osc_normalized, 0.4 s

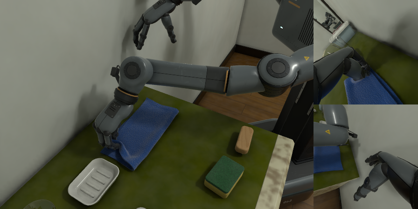R 601 -80 912, 0 0 -100, 100 0 0, 96, tips 17 -13 122, 29 106 124, 6 107 125, -18 107 121. L 799 158 752, 0 0 -100, -84 -55 0, 0, tips 14 -39 124, 24 -51 124, 6 -53 126, -13 -49 121. Camera 784 658 1320, -18 -72 -67, -97 25 -1

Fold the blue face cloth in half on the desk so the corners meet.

[0.000, 0.000, 0.000, 0.000, 0.000, 0.000, -1.00, 0.000, 0.000, 0.000, 0.000, 0.000, 0.000, 0.000, 0.000, 0.000, 0.000, 0.000, 0.000, -0.004, -0.003, 0.066, 0.000, 0.000, 0.000, 0.24, -0.014, 0.271, 0.080, 0.017, -0.204, 0.038, 0.000, -0.157, 0.019, -0.010, -0.091, -0.004]
